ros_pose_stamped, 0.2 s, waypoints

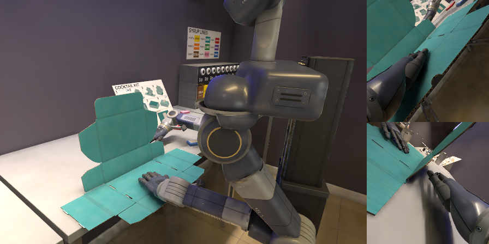R 495 -256 860, 12 40 -91, 24 87 42, 30, tips 57 104 74, 27 143 97, 4 154 102, -18 145 97, -40 122 85. L 321 14 833, 26 -25 -93, -67 64 -36, 30, tips 56 -104 74, 27 -144 97, 4 -153 102, -18 -145 97, -40 -123 85. Base. Camera 10 665 1368, 32 -90 -31, -94 -35 4
right_pose: {position: {x: 0.4950, y: -0.2560, z: 0.8599}, orientation: {x: 0.133, y: 0.968, z: 0.213, w: 0.030}}
right_gripper: {position: 0.0298}
right_thumb: {thumb_x: 0.0565, thumb_y: 0.1036, thumb_z: 0.0745}
right_index: {index_x: 0.0272, index_y: 0.1432, index_z: 0.0971}
right_middle: {middle_x: 0.0041, middle_y: 0.1535, middle_z: 0.1020}
right_ring: {ring_x: -0.0178, ring_y: 0.1448, ring_z: 0.0969}
right_little: {little_x: -0.0398, little_y: 0.1223, little_z: 0.0852}
left_pose: {position: {x: 0.3210, y: 0.0140, z: 0.8330}, orientation: {x: -0.386, y: 0.904, z: -0.170, w: 0.073}}
left_gripper: {position: 0.0297}
left_thumb: {thumb_x: 0.0557, thumb_y: -0.1039, thumb_z: 0.0740}
left_index: {index_x: 0.0266, index_y: -0.1440, index_z: 0.0965}
left_middle: {middle_x: 0.0041, middle_y: -0.1533, middle_z: 0.1016}
left_ring: {ring_x: -0.0178, ring_y: -0.1446, ring_z: 0.0970}
left_little: {little_x: -0.0403, little_y: -0.1229, little_z: 0.0849}
base: {forward: 0.0000, left: 0.0000, turn_left: 0.000}

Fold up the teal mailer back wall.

right_pose: {position: {x: 0.4829, y: -0.2891, z: 0.8571}, orientation: {x: 0.133, y: 0.968, z: 0.212, w: 0.029}}
right_thumb: {thumb_x: 0.0549, thumb_y: 0.1039, thumb_z: 0.0745}
right_index: {index_x: 0.0278, index_y: 0.1438, index_z: 0.0963}
right_middle: {middle_x: 0.0045, middle_y: 0.1533, middle_z: 0.1022}
right_ring: {ring_x: -0.0178, ring_y: 0.1452, ring_z: 0.0966}
left_pose: {position: {x: 0.3194, y: 0.0154, z: 0.8253}, orientation: {x: -0.388, y: 0.907, z: -0.153, w: 0.062}}
left_gripper: {position: 0.0149}
left_thumb: {thumb_x: 0.0558, thumb_y: -0.1046, thumb_z: 0.0744}
left_index: {index_x: 0.0276, index_y: -0.1466, index_z: 0.0910}
left_middle: {middle_x: 0.0034, middle_y: -0.1416, middle_z: 0.1127}
left_ring: {ring_x: -0.0168, ring_y: -0.1436, ring_z: 0.0980}
left_little: {little_x: -0.0402, little_y: -0.1230, little_z: 0.0848}
